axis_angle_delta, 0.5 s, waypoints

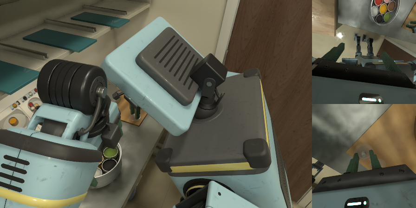R 441 -248 894, 0 0 -100, 83 -56 0, 32. L 309 218 1206, 0 -21 -98, -2 -98 21, 110. Base. Camera 129 464 1582, 22 -75 -63, -95 -31 4

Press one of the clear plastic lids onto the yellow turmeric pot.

right position: 0.0 0.0 0.3; gripper: 0.6
left position: 0.0 0.0 0.0
base: 0.0 0.0 0.0
